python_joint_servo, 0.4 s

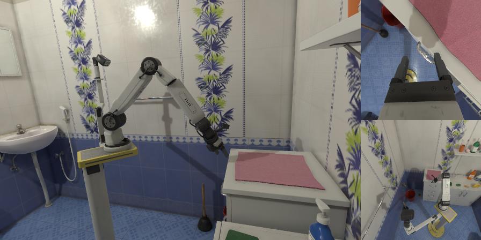R joints 37 37 110 69 18 73, 548 -256 239, 51 -2 -86, 10 -99 8, 55. Camera -26 -993 625, 43 88 -22, 89 -46 -7
arm.servo_j([0.637, 0.644, 1.920, 1.197, 0.316, 1.274])
arm.gripper.move(0.055)

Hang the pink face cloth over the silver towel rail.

arm.servo_j([0.641, 0.654, 1.782, 0.631, 0.449, 1.688])
